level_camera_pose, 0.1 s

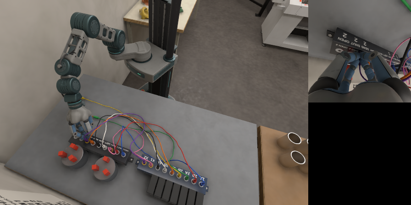R -332 732 292, 12 84 -53, 81 -39 -43, 5, tips 0 -10 159, 11 0 160, 0 14 158, -14 0 158. Base. Camera 806, 2 83 56, 100 -2 0
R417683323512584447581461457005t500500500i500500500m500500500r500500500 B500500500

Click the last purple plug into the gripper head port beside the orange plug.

R417683323512584447581461457000t500508499i491500498m500498500r502500499
